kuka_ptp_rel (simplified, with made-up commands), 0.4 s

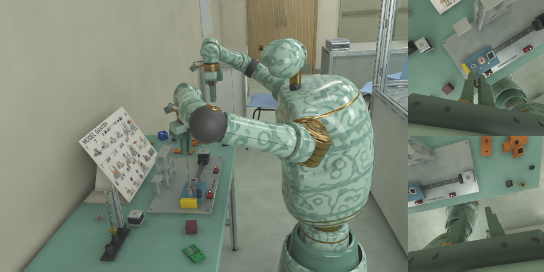R joints 127 59 -80 110 -128 149 -5, 441 -291 298, 0 1 -100, 1 -100 -1, 36. L joints 130 32 -100 108 -101 91 3, 498 81 216, 15 -15 -98, -70 -71 0, 9. Torso joints 213. Base. Camera 234 1140 704, 17 -91 -37, -99 -15 -8

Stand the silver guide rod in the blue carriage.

L: PTP_REL {A1 -1.39, A2 0.19, A3 -0.61, A4 0.51, A5 -1.11, A6 -1.30, A7 0.82}
L: GRIP(0.4)
